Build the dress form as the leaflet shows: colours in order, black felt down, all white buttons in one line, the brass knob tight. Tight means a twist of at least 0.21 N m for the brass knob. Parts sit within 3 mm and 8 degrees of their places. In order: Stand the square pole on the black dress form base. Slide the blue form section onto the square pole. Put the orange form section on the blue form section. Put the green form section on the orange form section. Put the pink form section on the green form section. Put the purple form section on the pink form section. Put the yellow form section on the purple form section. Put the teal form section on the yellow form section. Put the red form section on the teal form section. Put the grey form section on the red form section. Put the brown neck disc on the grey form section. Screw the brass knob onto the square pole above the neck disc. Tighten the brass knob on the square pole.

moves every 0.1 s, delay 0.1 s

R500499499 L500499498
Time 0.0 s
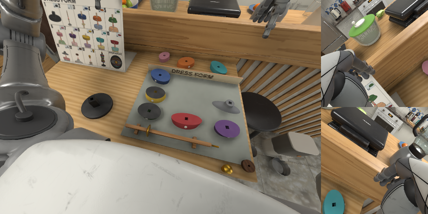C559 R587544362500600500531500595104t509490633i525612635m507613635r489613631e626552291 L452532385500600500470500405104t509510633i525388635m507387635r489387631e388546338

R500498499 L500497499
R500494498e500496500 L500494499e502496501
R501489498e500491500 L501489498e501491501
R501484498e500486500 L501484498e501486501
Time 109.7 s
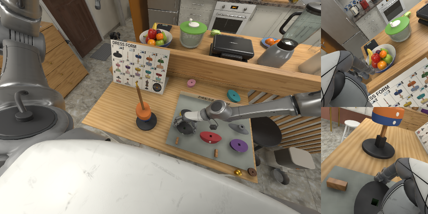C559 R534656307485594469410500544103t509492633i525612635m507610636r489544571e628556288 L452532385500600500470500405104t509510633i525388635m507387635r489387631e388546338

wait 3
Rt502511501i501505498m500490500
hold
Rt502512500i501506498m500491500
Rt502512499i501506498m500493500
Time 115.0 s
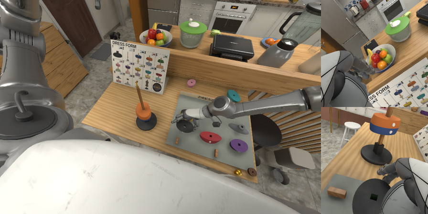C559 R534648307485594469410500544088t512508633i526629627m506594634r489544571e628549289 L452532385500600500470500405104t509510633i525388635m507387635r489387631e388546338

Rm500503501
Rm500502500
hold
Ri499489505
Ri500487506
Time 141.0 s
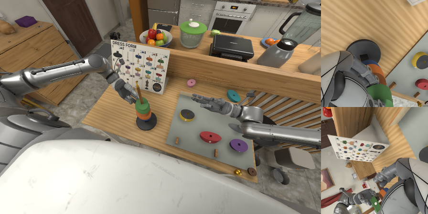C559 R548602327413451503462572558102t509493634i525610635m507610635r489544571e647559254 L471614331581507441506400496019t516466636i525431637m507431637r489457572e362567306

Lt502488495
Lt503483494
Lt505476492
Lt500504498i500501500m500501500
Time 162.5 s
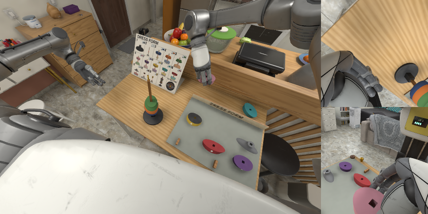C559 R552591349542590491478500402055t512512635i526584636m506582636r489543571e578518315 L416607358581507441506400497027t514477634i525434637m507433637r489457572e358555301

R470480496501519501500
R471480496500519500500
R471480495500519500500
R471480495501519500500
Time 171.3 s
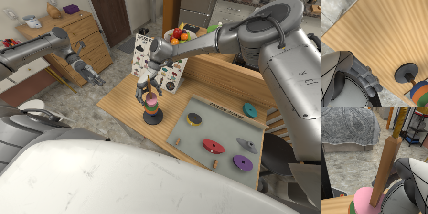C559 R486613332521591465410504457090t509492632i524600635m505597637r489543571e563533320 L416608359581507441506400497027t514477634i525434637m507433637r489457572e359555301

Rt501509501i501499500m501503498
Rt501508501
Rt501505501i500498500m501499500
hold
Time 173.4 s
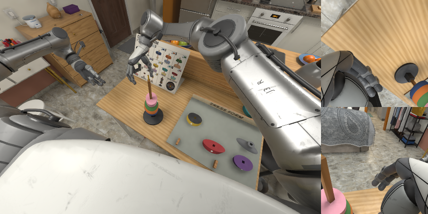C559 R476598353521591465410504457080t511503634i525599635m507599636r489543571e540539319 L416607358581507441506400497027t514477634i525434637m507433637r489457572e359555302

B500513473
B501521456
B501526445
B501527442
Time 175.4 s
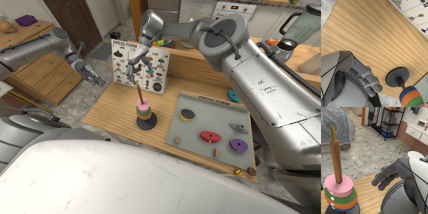C559 R478599353519591463408503460083t511502634i526601635m507601636r489543571e546538320 L416608358581507441506400497027t514477634i525434637m507433637r489457572e359555301

R533507499495516504500
R535508500494517505500
R535508501494517505500
R535508501494517505500
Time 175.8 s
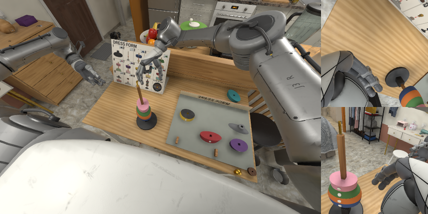C559 R490602354503588453402494482084t510501634i526602635m507601636r489543571e568539320 L416607358581507441506400497027t514477634i525434637m507433637r489457572e358555301

R535509500494517504500
R535509500494517504500
R535509499494517505500
R536509497495517504500
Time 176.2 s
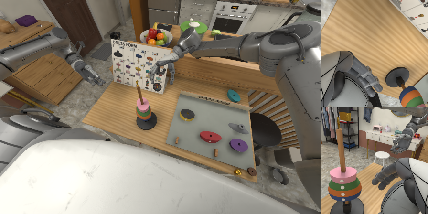C559 R504606354485584447401488509084t510501634i526602635m507601636r489543571e589543315 L416608358581507441506400497027t514477634i525434637m507433637r489457572e358555301

R537509495495517503500
R538508490495517502500
R539508486496517502500
R539508485496518501500
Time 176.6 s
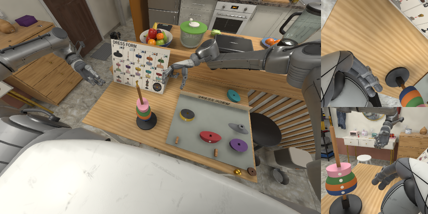C559 R519610352468579448408485535084t510501634i526602635m507601636r489543571e610545305 L416608358581507441506400497027t514477634i525434637m507433637r489457572e358555301

R540509484496518501500
R540509483496517501500
R539509483496517501500
R538509484496518501500
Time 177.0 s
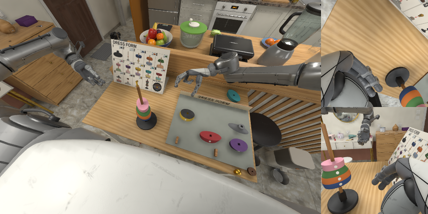C559 R535614346453575454421487559084t510501634i526602635m507601636r489543571e628547289 L416607359581507441506400497027t514477634i525434637m507433637r489457572e358555302

R539508483495518500500
R539508480496517500500
R540508476497517499500
R542508471497518497500
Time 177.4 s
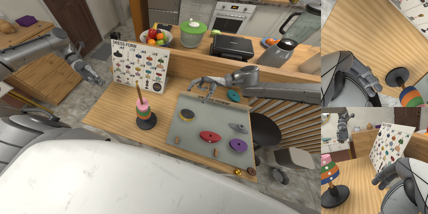C559 R551618339442573464440491579084t510501634i526602635m507601636r489543571e641547270 L415608359581507441506400497027t514477634i525434637m507433637r489457572e358555302

R543509468498518496500
R543510468498517496500
R543511468498516496500
R542510468498517496500
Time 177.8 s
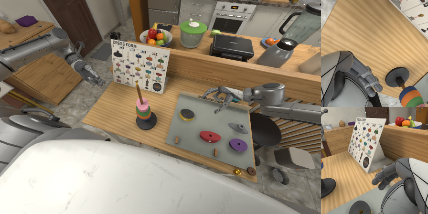C559 R570622327438575478463497593084t510501634i526602635m507601636r489543571e650544247 L415607359581507441506400497027t514477634i525434637m507433637r489457572e358556302

R541508466497517495500
R540508465497517495500
R538509465498516495500
R531510466499513494500
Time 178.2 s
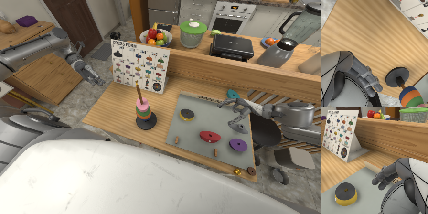C559 R587626313439579491488502599084t510501634i526602635m507601636r489543571e653540224 L415607359581507441506400497027t514477634i525434637m507433637r489457572e358556302

R523511468500511493500
R519511469500510493500
R516509471500508494500
R513507473501507495500
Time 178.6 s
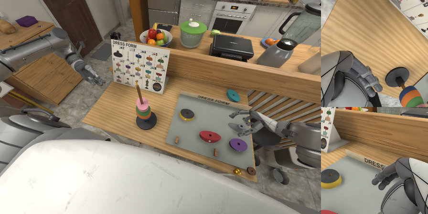C559 R598631300447585500505503600084t510501634i526602635m507601636r489543571e651539206 L415607359581507441506400497027t514477634i525434637m507433637r489457572e358556303

R512507474501507495500
R513507474500507495500
R513507473500507494500
R513507475500507495500
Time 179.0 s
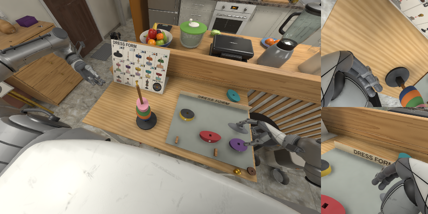C559 R604634290454589506516501599084t510501634i526602635m507601636r489543571e648540193 L415607359581507441506400497027t514477634i525434637m507433637r489457572e358556303

R510507479500506496500
R508505485500504497500
R505503491500502498500
R503502495
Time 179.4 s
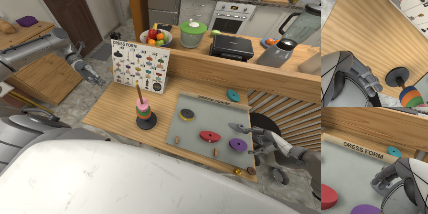C559 R608637283460591510523500597084t510501634i526602635m507601636r489543571e646541186 L415607359581507441506400496027t514477634i525434637m507433637r489457572e358556303

hold
hold
R499510500
R497521503
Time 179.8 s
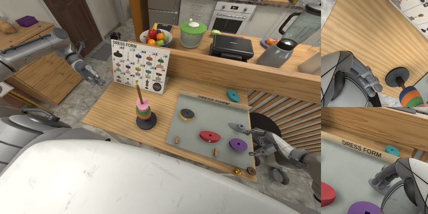C559 R608638282461591510524500597084t510501634i526602635m507601636r489543571e646543186 L415608359581507441506400497027t514477634i525434637m507433637r489457572e358556303

R497527504
R498529502
R499526500
R500520498
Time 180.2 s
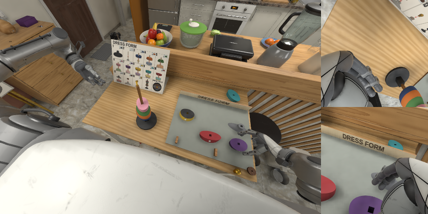C559 R607650284460591510523500597084t510501634i526602635m507601636r489543571e646556187 L415607359581507441507400497027t514477634i525434637m507433637r489457572e358556303

R500513498
R500509498
R500506499
R500504499
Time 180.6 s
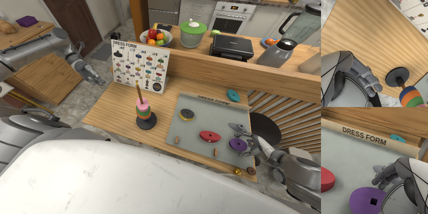C559 R607656284460591510523500597084t510501634i526602635m507601636r489543571e645561187 L415607359581507441506400496027t514477634i525434637m507433637r489457572e358556303

hold
hold
Rt501507500i499493500m500501500
Rt502515500i499487501m500494500
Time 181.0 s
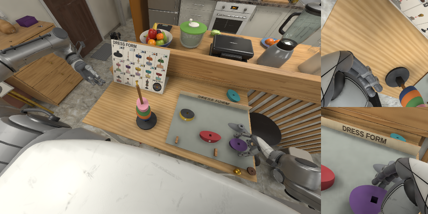C559 R607656284461591510523500597082t511502634i526600636m507601636r489543571e645561187 L415607359581507441506400497027t514477634i525434637m507433637r489457572e358556303

Ri499487500m500486499
Ri500491500
Rt501504500i500493499
Rt501507500i499491499
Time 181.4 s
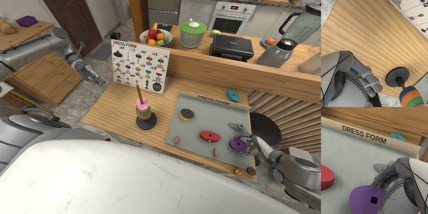C559 R607656284461591510524500597060t512513634i525588636m507589635r489543571e645561187 L415607359581507441506400497027t514477634i525434637m507433637r489457572e358556303

Ri499490499
Ri499489498
Ri499488498
Ri498487498m500499500
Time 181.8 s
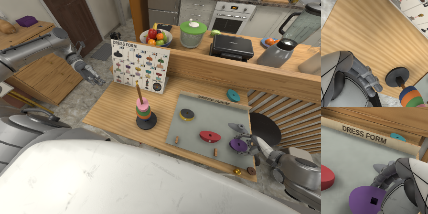C559 R607656284461591510524500597061t512511634i525586635m507588635r489543571e645561187 L415607359581507441506400497027t514477634i525434637m507433637r489457572e358556303

hold
hold
R500487500i501500501
R500472500i502499501
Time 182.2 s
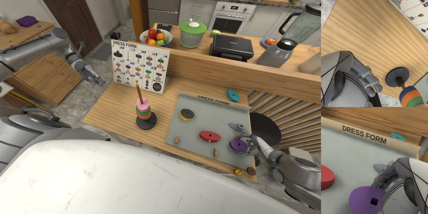C559 R607654284461591510524500597061t512511634i524587635m507588635r489543571e645559187 L415607359581507441506400497027t514477634i525434637m507433637r489457572e358556303

R498459502501499501500m500498500
R494452505502498502500i501494501
R486455515505494505500i499492500
R479464526508491508500i498490499
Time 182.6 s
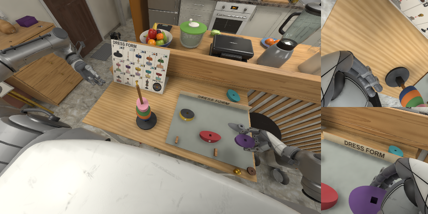C559 R604636287457590511519497598060t512513634i526588637m507589635r489543571e647545188 L415607359581507441506400497027t514477634i525434637m507433637r489457572e358556303

R478472533510489510500
R477476536511489511500
R475478537512488511500i499499499
R471477537512488510500i499501499m500499500
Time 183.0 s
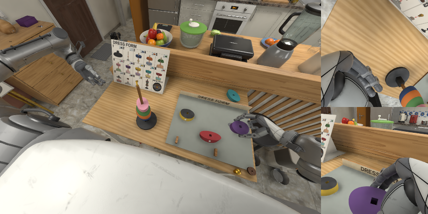C559 R593624303442580516504483599059t512512634i525587636m507588635r489543571e649554196 L415607359581507441507400497027t514477634i525434637m507433637r489457572e358556303

R469476534510487509500
R466475530509486508500i499497499e503527535
R464475525509485507500t501506500i500494499m500496500e502523535
R464475520508484506500i500491499m500496499
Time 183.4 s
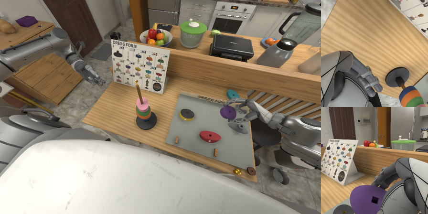C559 R578614316430570513487470594060t512513634i524589635m507589635r489543571e651564210 L415608359581507441507400497027t514477634i525434637m507433637r489457572e358556302

R463473519507483505500
R463473520507483504500
R462474520507483504500
R462475519507483504500
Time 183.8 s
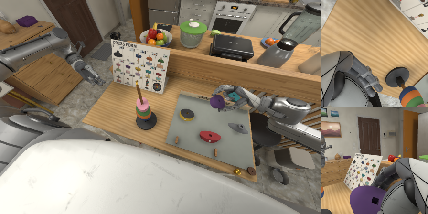C559 R562602324424565501466459584059t512512634i525587635m507588635r489543571e651567229 L415608359581507441506400497027t514477634i525434637m507433637r489457572e358556302

R463475516507483503500
R464475512506482501500
R465476506505482499500
R467477501504482497500
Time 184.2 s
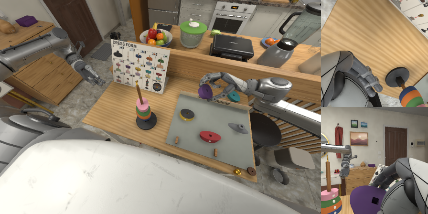C559 R546592329425564486446451568060t512512634i525587635m507588635r489543571e647567250 L415608359581507441506400497027t514477634i525434637m507433637r489457572e358556302

R468478497504483496500
R469478497505483495500
R469478497505482495500e482486543
R468478497504482496500
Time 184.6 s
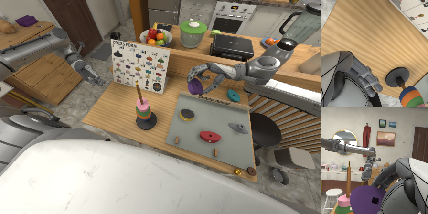C559 R532583328435570471426452548060t512512634i525587635m507588635r489543571e641560269 L415608359581507441506400497027t514477634i525434637m507433637r489457572e358556302

R468478496504483495500
R469478495504483494500
R472480493504484493500
R475484492504485491500
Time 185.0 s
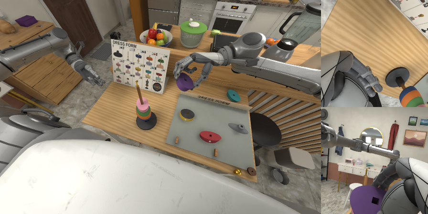C559 R519575326451577460413457524060t512512634i525587635m507588635r489543571e630551286 L416608359581507441506400497027t514477634i525434637m507433637r489457572e358555302

R478486490504486489500
R480487489504486488500
R481488489505487487500
R481488489505487487500
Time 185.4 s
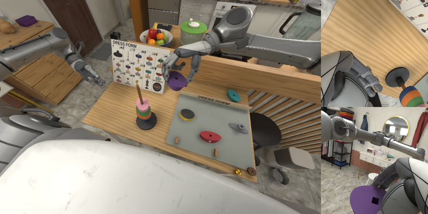C559 R511570322474587457404473503060t512512634i525587635m507588635r489543571e619537298 L416607359581507441506400497027t514477634i525434637m507433637r489457572e358555302

R481488489505487488500
R480488489504487488500
R477490490505487487500
R472491492505488488500
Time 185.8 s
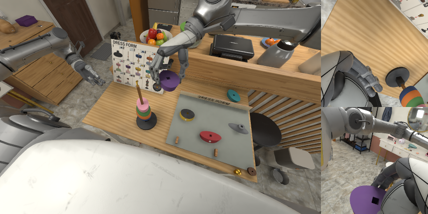C559 R503566318500592460402492482060t512512634i525587635m507588635r489543571e603523307 L416607359581507441506400497027t514477634i525434637m507433637r489457572e358555302

R461495499503491492500
R454499507501495496500
R458502510
R467502509
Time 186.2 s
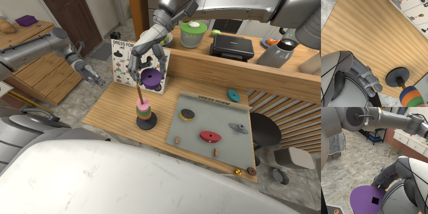C559 R486566321511592462404501473060t512512634i525587635m507588635r489543571e582519314 L416608359581507441506400497027t514477634i525434637m507433637r489457572e359555302

R478502506501501501500
R485501504
R491500502
R495500500
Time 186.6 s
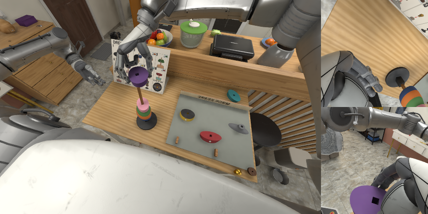C559 R478567323511592463404501474060t512512634i525587635m507588635r489543571e574519316 L416607358581507441506400497027t514477634i525434637m507433637r489457572e359555302

hold
hold
hold
hold
hold
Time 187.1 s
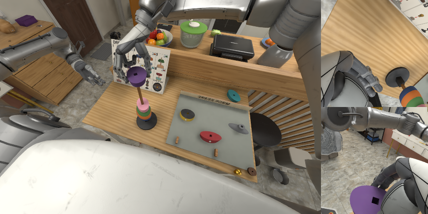C559 R477567323511592463404500474060t512512634i525587635m507588635r489543571e573519316 L416607359581507441506400497027t514477634i525434637m507433637r489457572e359555301

R500499498502500502500
R500498498503500504500
R500498498503501504500
R500499497503501504500
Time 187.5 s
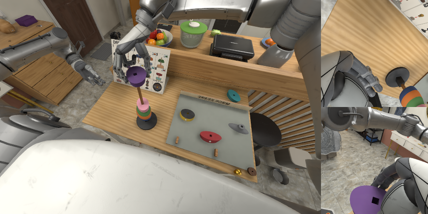C559 R477567324507594466403498474060t512512634i525587635m507588635r489543571e576520316 L416608359581507441506400497027t514477634i525434637m507433637r489457572e359555301

hold
R500500498
R501502498
R501505498
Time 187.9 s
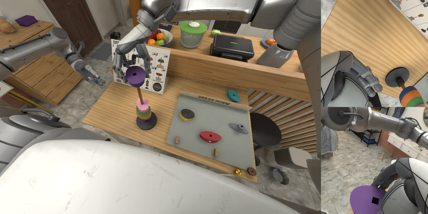C559 R476567323504595468403496475060t512512634i525587635m507588635r489543571e577521316 L416607359581507441506400497027t514477634i525434637m507433637r489457572e359555302

R501507498
R501508498
R501509498
R501509498
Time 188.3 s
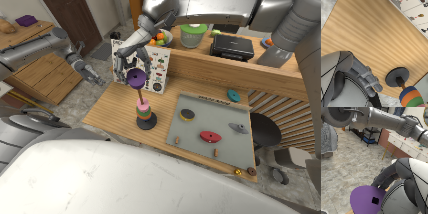C559 R477570323504594468403496475060t512512634i525587635m507588635r489543571e577523317 L416607359581507441506400497027t514477634i525434637m507433637r489457572e359555302

R500508498
R500506498
R501503499
R502501499
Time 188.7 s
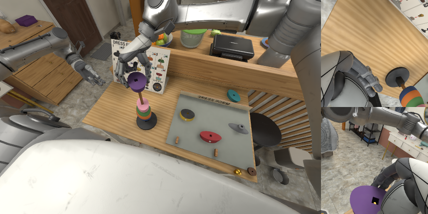C559 R476574323504594467403496474060t512512634i525587635m507588635r489543571e577524317 L416607359581507441506400497027t514477634i525434637m507433637r489457572e359555301

hold
R501500498
hold
hold
R501500498
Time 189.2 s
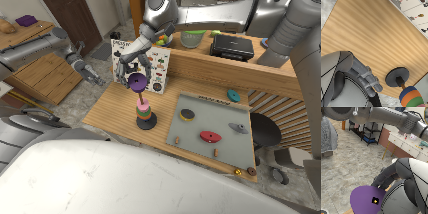C559 R477575323504594468403496475060t512512634i525587635m507588635r489543571e577525317 L416607359581507441506400497027t514477634i525434637m507433637r489457572e359555302

R501501499499499501500
R501501499499498501500
R501501499500498500500
R501501498501501500500
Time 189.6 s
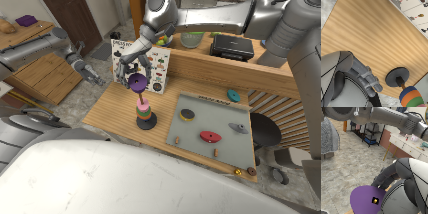C559 R477575323504594467404495473060t512512634i525587635m507588635r489543571e576526317 L416607359581507441506400497027t514477634i525434637m507433637r489457572e359555301

R501501498500504500500
R501500499500501500500
R501501499500496500500
R500501499500498500500
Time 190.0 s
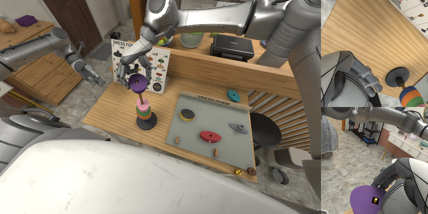C559 R477576324505594467404495473060t512512634i525587635m507588635r489543571e576526317 L416607359581507441506400497027t514477634i525434637m507433637r489457572e358555302

R500501499500503500500
R501501498
R502502497501500500500
R502502498
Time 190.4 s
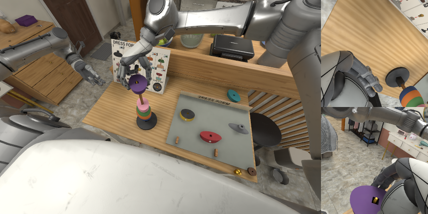C559 R477577323504594467403495475060t512512634i525587635m507588635r489543571e577527317 L416607359581507441506400497027t514477634i525434637m507433637r489457572e359555302

R501502499500499500500
R500501499
hold
R501499498
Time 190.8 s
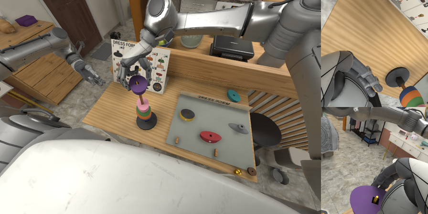C559 R477578324504594467404495474060t512512634i525587635m507588635r489543571e577527317 L416608359581507441506400497027t514477634i525434637m507433637r489457572e359555301

hold
hold
hold
R501504499
R501510499499500500500
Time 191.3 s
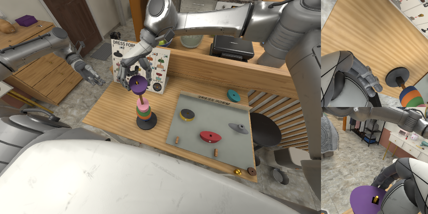C559 R477579324504594467404495474060t512512634i525587635m507588635r489543571e577528318 L416607359581507441506400497027t514477634i525434637m507433637r489457572e359555302

R501518498498500500500
R500525498498500499500
R500534499498500499500
R501541500497500499500
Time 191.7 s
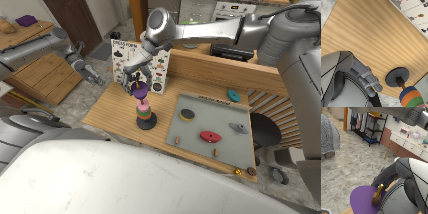C559 R477590324505593464404495474060t512512634i525587635m507588635r489543571e575535319 L416607359581507441506400497027t514477634i525434637m507433637r489457572e359555302

R501539500
R500533499
R500524498
R501517497
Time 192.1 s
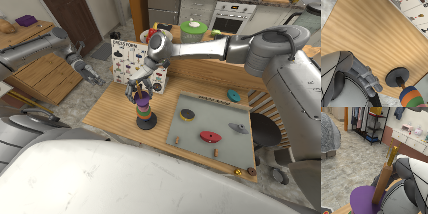C559 R477605324506592462404495474060t512512634i525587635m507588635r489543571e574544319 L416608358581507441506400497027t514477634i525434637m507433637r489457572e359555301

R501510498
R501505499
hold
hold
